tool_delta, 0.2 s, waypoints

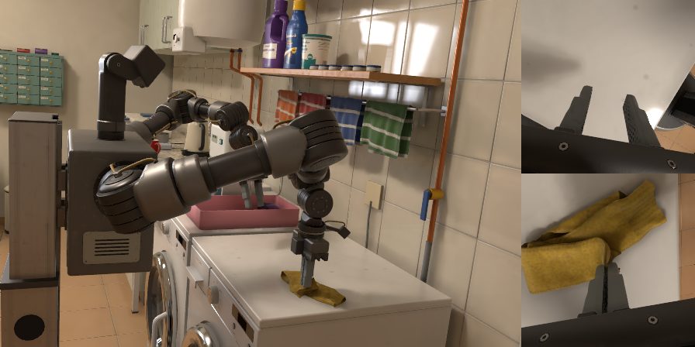R 155 486 1207, 0 100 1, 37 1 -93, 2. L 12 380 1544, 25 93 -28, -75 0 -66, 40. Base. Camera 1375, 2 18 98, 100 -8 0

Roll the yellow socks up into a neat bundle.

R499498497499500500503 L500500500
